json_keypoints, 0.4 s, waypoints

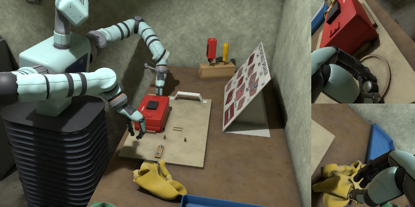R 510 -275 161, 0 0 -100, 98 -20 0, 12, tips 12 27 105, 20 52 106, 5 51 105. L 438 226 26, 0 1 -100, -31 95 1, 20, tips 13 -15 104, 20 -46 106, 5 -49 105. Base. Camera 834 -1054 769, -27 82 -50, 95 30 -1
{"right": {"points": [509.5, -274.6, 280.9, 494.0, -272.0, 160.9, 525.1, -278.2, 160.9], "thumb": [12.4, 27.2, 104.7], "index": [20.1, 51.5, 105.8], "middle": [5.4, 51.5, 105.4]}, "left": {"points": [437.6, 225.3, 146.5, 431.4, 244.9, 26.6, 443.8, 207.0, 26.3], "thumb": [12.7, -15.2, 104.2], "index": [20.2, -45.8, 105.6], "middle": [5.3, -49.4, 105.0]}, "base": [0.0, 0.0, 0.000]}

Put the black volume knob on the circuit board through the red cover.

{"right": {"points": [509.4, -274.6, 281.0, 494.0, -271.9, 161.0, 524.9, -278.1, 161.0], "thumb": [12.5, 27.4, 104.7], "index": [20.1, 51.6, 105.8], "middle": [5.4, 51.5, 105.3]}, "left": {"points": [437.7, 225.4, 146.2, 432.2, 242.7, 26.3, 443.1, 209.4, 26.2], "thumb": [12.8, -14.8, 104.2], "index": [20.2, -42.3, 105.5], "middle": [5.3, -42.0, 105.0]}, "base": [0.0, 0.1, 0.000]}
